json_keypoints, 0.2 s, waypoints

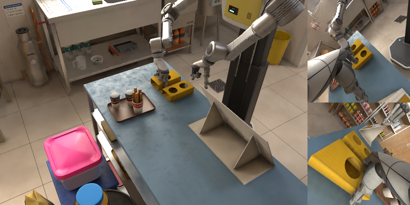R 517 -220 28, 27 -1 -96, 16 99 3, 77, tips 9 -11 133, 16 111 135, 6 52 86, -11 44 71. L 501 74 186, 17 15 -97, 17 97 18, 73, tips 9 10 133, 16 -111 135, 7 -47 80, -11 -44 71. Base. Camera 1440 805 1055, -49 -58 -66, -76 65 0
{"right": {"points": [485.0, -218.5, 143.2, 509.3, -267.4, 25.9, 524.6, -172.2, 29.1], "thumb": [8.6, -11.4, 132.6], "index": [16.3, 110.5, 134.8], "middle": [5.8, 52.2, 86.4], "ring": [-10.6, 43.8, 70.8]}, "left": {"points": [480.7, 55.8, 302.9, 508.6, 118.7, 194.3, 493.1, 28.9, 177.8], "thumb": [8.8, 10.0, 132.8], "index": [16.2, -111.0, 134.6], "middle": [7.0, -46.6, 80.1], "ring": [-10.7, -43.7, 71.2]}, "base": [0.0, 0.0, 0.000]}

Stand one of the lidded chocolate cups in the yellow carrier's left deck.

{"right": {"points": [485.2, -217.5, 146.3, 510.3, -259.7, 29.4, 523.2, -179.3, 31.6], "thumb": [8.6, -8.4, 133.6], "index": [16.0, 108.2, 135.4], "middle": [6.7, 47.9, 81.7], "ring": [-10.6, 44.0, 69.7]}, "left": {"points": [480.5, 55.8, 302.6, 508.2, 118.5, 193.9, 492.8, 29.3, 177.4], "thumb": [9.2, 9.1, 132.8], "index": [16.1, -112.3, 134.5], "middle": [7.1, -46.6, 80.0], "ring": [-10.8, -43.9, 70.3]}, "base": [-0.1, -0.1, -0.001]}
